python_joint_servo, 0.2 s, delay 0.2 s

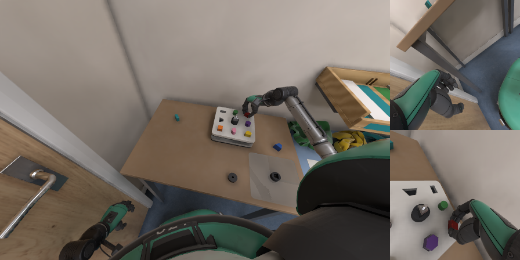R joints 8 44 7 95 47 -65 -6, 502 -439 876, 1 -2 -100, 100 6 1, 16, tips 15 31 124, 23 63 125, 6 62 125, -10 43 56, -22 42 51. L joints -36 32 -7 108 34 -27 -20, 245 238 644, 0 1 -100, -88 47 1, 40, tips 15 -19 125, 21 -74 125, 4 -74 125, -12 -75 122, -27 -77 109. Torso joints 302. Base. Camera 105 -22 1352, 60 -19 -78, -28 -96 2
right.servo_j([0.135, 0.776, 0.124, 1.662, 0.821, -1.137, -0.101])
right.gripper.move(0.016)
right.move_thumb(0.015, 0.031, 0.124)
right.move_index(0.023, 0.063, 0.125)
right.move_middle(0.006, 0.062, 0.125)
right.move_ring(-0.010, 0.043, 0.056)
right.move_little(-0.022, 0.042, 0.051)
left.servo_j([-0.634, 0.562, -0.130, 1.889, 0.595, -0.475, -0.355])
left.gripper.move(0.040)
left.move_thumb(0.015, -0.019, 0.125)
left.move_index(0.021, -0.074, 0.125)
left.move_middle(0.004, -0.074, 0.125)
left.move_ring(-0.012, -0.075, 0.122)
left.move_little(-0.027, -0.077, 0.109)
torso.move(0.302)
base.move(0.000, 0.000, 0.000)

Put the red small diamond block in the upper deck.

right.servo_j([0.136, 0.776, 0.123, 1.659, 0.823, -1.136, -0.105])
right.gripper.move(0.021)
right.move_thumb(0.015, 0.029, 0.124)
right.move_index(0.023, 0.066, 0.125)
right.move_middle(0.005, 0.066, 0.125)
left.move_thumb(0.015, -0.019, 0.124)
left.move_index(0.021, -0.075, 0.125)
left.move_middle(0.004, -0.075, 0.125)
